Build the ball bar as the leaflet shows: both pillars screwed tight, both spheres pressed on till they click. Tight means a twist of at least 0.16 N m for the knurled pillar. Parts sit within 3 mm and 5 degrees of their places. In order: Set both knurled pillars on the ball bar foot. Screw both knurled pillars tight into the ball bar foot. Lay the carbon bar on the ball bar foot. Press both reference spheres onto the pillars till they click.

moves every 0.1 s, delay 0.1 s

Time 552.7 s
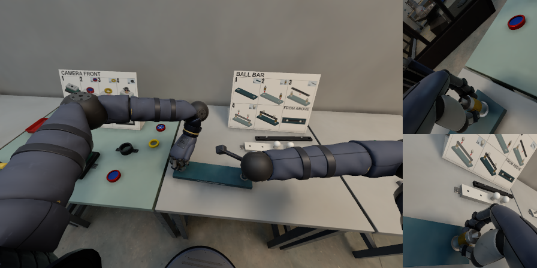C545 R541623320500600501552499586018t516529624i526562625m506563625r490543556l478542551e606560291 L476623329500600500555500584019t514471624i524437626m506437625r490457556l478458551e424555320

R499499501500496499500t499498500i500503500m501503500 L499499500500495500500t500502500i499497500m500497500
R500500500500482499500t500497500i500504500m500503500e511491490 L500500500500482499500t501503500i500496500m500496500e491498499
R500501500500462500500t500495500i500506500m500506500r500498502l500499502 L500501500500462499500t501505500i500494500m501494500r500501502l500501502
R501500499500449500500i499505500m499505500r500499503l500499503 L500500500500449500500m501496500r500503504l500501503
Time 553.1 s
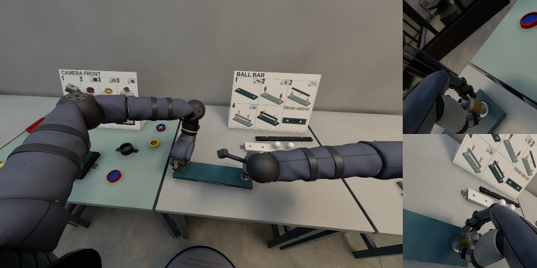C545 R541623320500600501532499595026t515525624i526566625m507567625r490543556l478542551e609558288 L477623328500600500536500593026t514474624i524433626m506433625r490457556l478458551e423555319

R502500498500445499500t500498500m499503500r500498507l501498506e535484458 L500500499500445500500t501502500r500502506l501502506e462503487
R501500499500448500500i499501500l500499504 L500499499500449500500r500501504l501501503
R500499500500455500500i499500500r500500502l500500502e517480475 L499499500500455499500
R500499500500460500500t501501500r500500502l500500502 L499500500500459499500r500500502l500500502
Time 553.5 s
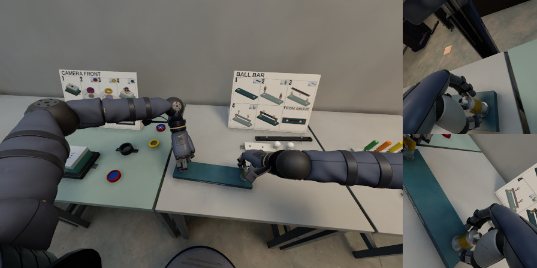C545 R540624320501600500457500590033t514522624i524570625m506571625r490541563l478540556e623552273 L476623329499600500460500592033t515477624i524429626m507430625r490460562l478460556e408556314

R501500501500465501500r500500502 L500500500500465499500e473497485
R501500501500471501500 L500500500500472499500r500500502
R501499501500475501500r500500502l501500501 L500499500500475499500r500500502l500500502
R501499501500476500500l501500501 L500500499500475500500r500500502
